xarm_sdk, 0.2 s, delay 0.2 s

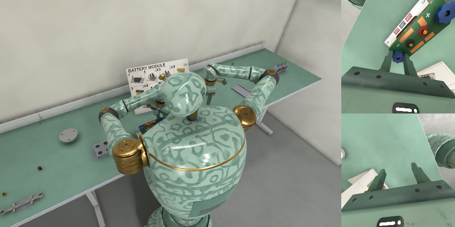R 429 -317 148, 0 0 -100, -97 25 0, 70. L 413 -10 101, 0 1 -100, 79 61 0, 30. Base. Camera -353 273 966, 65 -29 -71, -39 -92 2
right.set_servo_cartesian([428.8, -316.8, 148.1, -179.8, -0.1, -104.8])
right.set_gripper_position(538)
left.set_servo_cartesian([412.7, -9.9, 101.2, 179.8, -0.5, 127.6])
left.set_gripper_position(229)
base.move(0.0, 0.0, 0.0)

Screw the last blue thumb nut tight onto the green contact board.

right.set_servo_cartesian([428.9, -316.3, 148.2, -179.7, -0.2, -104.8])
left.set_servo_cartesian([413.1, -10.1, 101.8, 179.9, -0.3, 76.6])
left.set_gripper_position(338)
